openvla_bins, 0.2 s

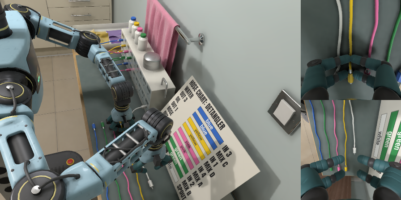R -7 220 752, -10 71 69, 94 -17 31, 24, tips 19 -20 109, 19 20 109, -19 20 109, -19 -20 109. L -128 127 1006, -10 73 68, -94 15 -30, 0, tips 19 6 110, 19 -8 110, -19 -13 109, -19 11 108. Base. Camera 1590, 10 -71 -69

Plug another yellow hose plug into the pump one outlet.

128 128 128 128 128 128 55 128 128 128 128 128 128 128 128 128 128 128 128 128 124 123 128 128 128 0 128 128 128 128 128 128 128 128 128 128 128 128 128 128 128
